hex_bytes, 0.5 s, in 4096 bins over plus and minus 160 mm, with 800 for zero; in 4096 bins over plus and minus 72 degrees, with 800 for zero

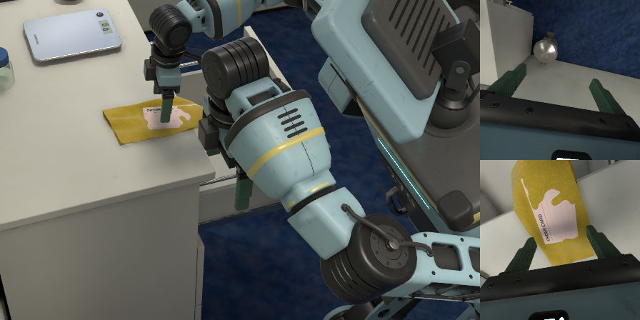R -100 1192 1353, -9 100 -2, 23 0 -97, 86. L 37 884 846, 0 100 0, 37 0 -93, 110. Camera 2064, 5 71 70, 100 -6 0

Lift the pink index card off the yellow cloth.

7FA7E09AA7FE87882B36C8017FF800800800800000
